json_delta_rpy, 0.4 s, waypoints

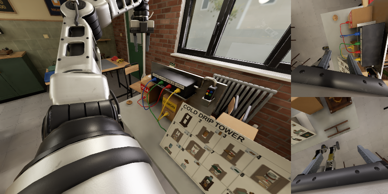R 325 -302 325, 0 0 -100, 0 -100 0, 110. L 353 584 496, 0 1 -100, 97 -23 0, 50. Base. Head 60 35. Camera 84 76 589, 41 71 -58, 87 -50 0

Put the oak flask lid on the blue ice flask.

{"right": {"position": {"x": -0.2, "y": 0.4, "z": 0.3}}, "left": {"position": {"x": -20.5, "y": 63.0, "z": -141.1}, "rotation": {"roll": 24.6, "pitch": -7.0, "yaw": -6.3}}, "head": {"pan": -0.1, "tilt": 0.0}}
